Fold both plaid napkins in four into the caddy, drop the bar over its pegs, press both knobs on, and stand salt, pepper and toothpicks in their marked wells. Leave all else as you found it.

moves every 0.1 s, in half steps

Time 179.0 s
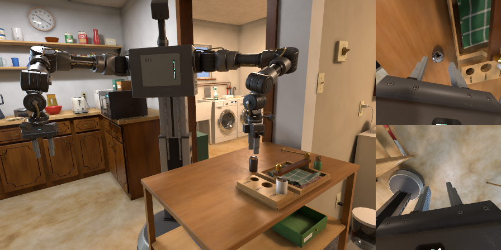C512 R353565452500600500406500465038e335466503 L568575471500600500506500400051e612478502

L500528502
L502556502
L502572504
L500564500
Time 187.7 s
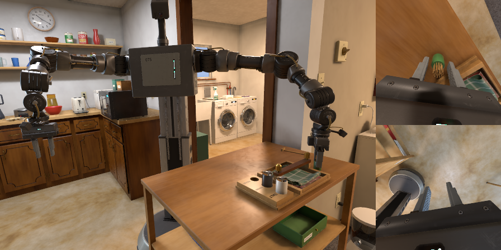C512 R353565452500600500406500465038e335465503 L638592468500600500463500407045e616483511

L498500502500500500460
L500500500500500500460
hold
hold
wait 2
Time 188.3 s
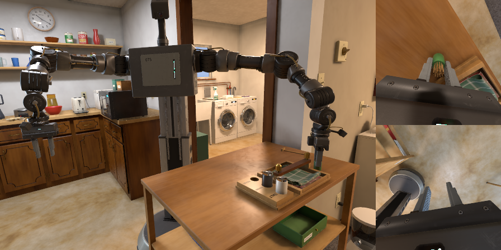C512 R353565452500600500406500465038e335465503 L638592468500600500463500407028e616483511

L500470500
L498436500
L494412499
L483404496
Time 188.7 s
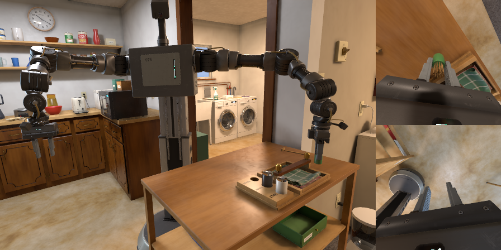C512 R353565452500600500406500465038e335465503 L637582468500600499463499407028e619478516

L465402488
L443408478502500500500
L429434471
L420462468
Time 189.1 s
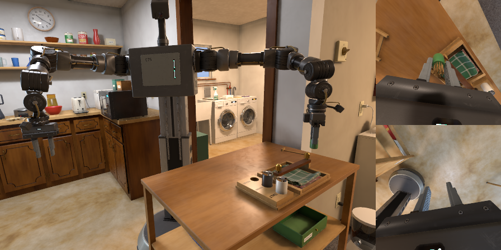C512 R353565452500600500406500465038e335465503 L630566465500600499463499407028e620474520

L414486467
L410498467
L399504462
L391506459e476498442
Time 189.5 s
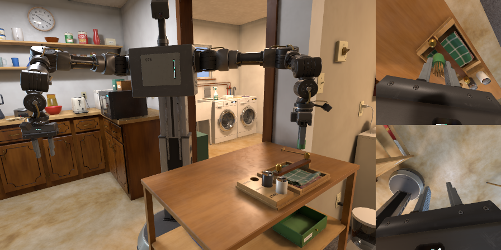C512 R353565452500600500406500465038e335465503 L610563457500600500463500407028e618474513

L385508458e469496435
L385506456
L387508458
L387510458
